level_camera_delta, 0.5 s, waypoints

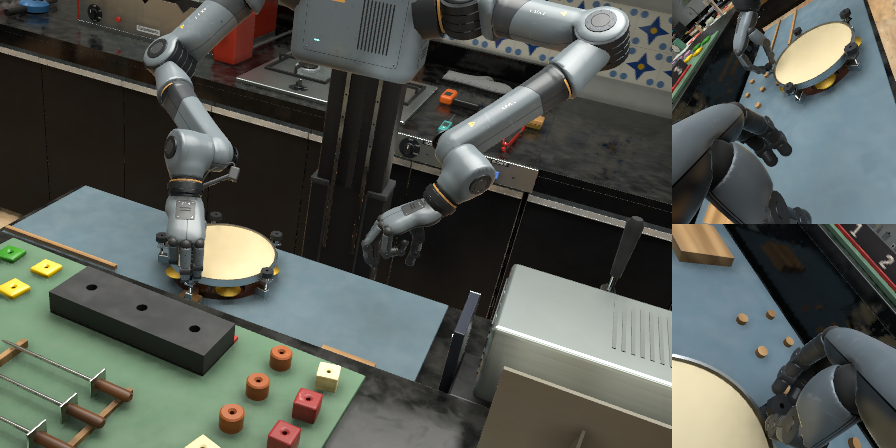R -167 735 1102, 1 100 2, 15 2 -99, 19, tips 15 28 123, 25 64 124, 6 63 124, -13 40 59. L 200 674 1126, 1 100 0, 99 -1 15, 55, tips 16 -11 123, 27 -83 125, 6 -83 125, -13 -40 66. Base. Camera 815, 7 48 88, 99 -14 0

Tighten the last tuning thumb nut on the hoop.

R501498496500633502485t502509498i500496499m500495498r500501499 L502500500500500500501t500500500i500500500m500500500r500500500
